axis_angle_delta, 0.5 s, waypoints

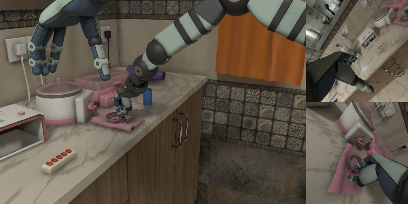R 662 -238 25, 0 -1 -100, 91 -41 0, 13, tips 13 22 104, 13 58 105, 6 37 57, -8 35 51. L 491 163 278, 0 0 -100, -100 0 0, 81, tips 13 10 103, 18 -89 104, 3 -89 105, -11 -90 102. Camera 218 477 370, 41 -85 -33, -90 -43 0

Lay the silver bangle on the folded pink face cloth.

right position: 0.0 0.0 1.1; gripper: 1.4; thumb: 0.0 -0.1 0.0; index: 0.0 0.0 0.1; middle: 0.0 0.0 0.4; ring: 0.0 -0.1 0.4
left position: 0.0 0.0 0.0
